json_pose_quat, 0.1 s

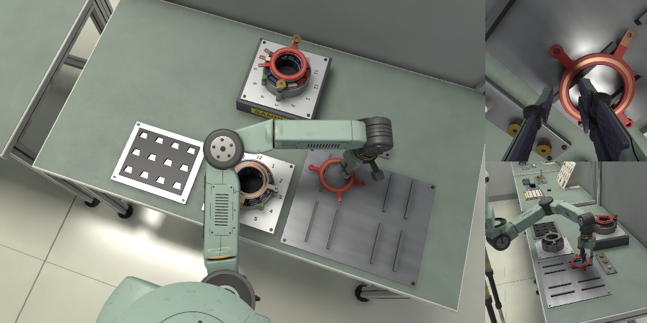R 693 -214 45, 0 0 -100, -71 70 0, 34. Base. Camera 246 -37 1193, 30 11 -95, 33 -94 0
{"arm": {"position": [0.693, -0.214, 0.045], "rotation": [0.000, -0.386, 0.922, 0.000], "gripper": 0.034}, "base": [0.000, 0.000, 0.000]}

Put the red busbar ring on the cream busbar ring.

{"arm": {"position": [0.693, -0.214, 0.036]}}
